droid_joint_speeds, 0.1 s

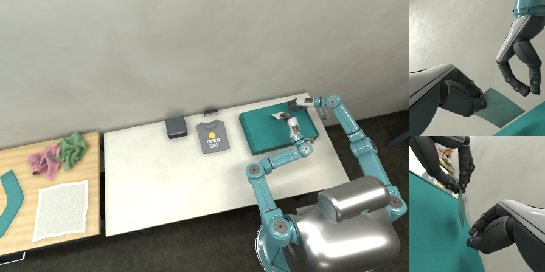R joints 88 18 -45 49 92 -61 -46, 733 -84 138, 20 35 -91, 45 80 40, 4, tips 15 38 124, 21 57 125, 4 56 125. L joints 83 5 -80 92 -27 -93 82, 673 -6 180, 83 16 -53, -52 -10 -85, 0, tips 16 -41 124, 22 -51 126, 4 -53 124. Torso joints 176. Base. Camera 110 503 1344, 43 -4 -90, -20 -98 -5

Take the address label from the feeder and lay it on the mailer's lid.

[0.01, -0.03, 0.00, -0.05, 0.00, 0.00, -0.02, 0.96, 0.000, 0.000, 0.000, 0.000, 0.000, 0.000, 0.000, 0.000, 0.000, -0.08, 0.02, -0.04, -0.05, -0.08, 0.05, 0.08, 1.00, 0.000, 0.000, 0.000, 0.000, 0.000, 0.000, 0.000, 0.000, 0.000, 0.000, 0.000, 0.000, 0.00]
